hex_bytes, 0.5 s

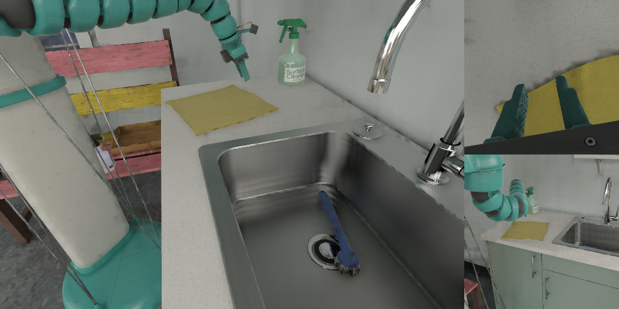R 30 277 893, 33 93 17, 33 5 -94, 33. Camera 510, -3 57 82, 100 5 0

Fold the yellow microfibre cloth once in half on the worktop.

75653D8228307A25A4B41
